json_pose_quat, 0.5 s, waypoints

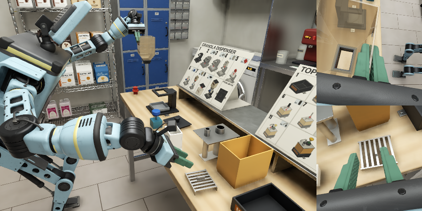R 642 -635 106, 80 3 -60, 3 -100 0, 36. L 619 269 366, 0 -74 -67, -100 -1 1, 3. Base. Camera 438 -1143 542, 20 89 -41, 98 -22 0
{"right": {"position": [0.642, -0.635, 0.106], "rotation": [0.009, -0.894, -0.015, -0.448], "gripper": 0.036}, "left": {"position": [0.619, 0.269, 0.366], "rotation": [0.289, 0.651, -0.640, 0.287], "gripper": 0.003}, "base": [0.000, 0.000, 0.000]}

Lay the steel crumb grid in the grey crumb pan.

{"right": {"position": [0.670, -0.644, 0.058], "rotation": [0.004, -0.892, -0.012, -0.451]}, "left": {"position": [0.619, 0.269, 0.367], "rotation": [0.288, 0.651, -0.640, 0.289], "gripper": 0.000}}
